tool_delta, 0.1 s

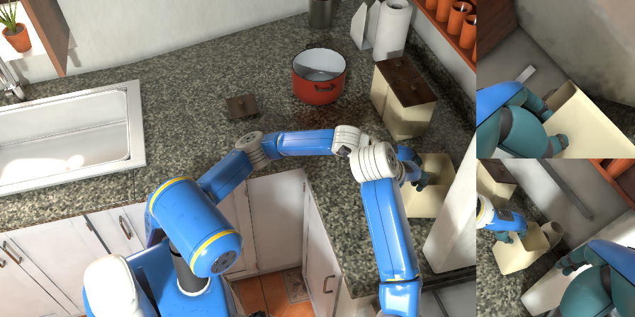R 279 871 593, 0 100 0, 90 0 44, 96, tips 15 -12 123, 21 106 124, 4 106 125. L 378 1029 766, 44 90 -2, -90 44 4, 0, tips 15 -43 121, 19 -56 123, 5 -56 124. Base. Camera 1188, -7 77 64, 100 10 0

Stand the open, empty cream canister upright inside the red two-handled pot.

R500499500 L500489475501500500500t503481491i501516493m500506497 B500500500
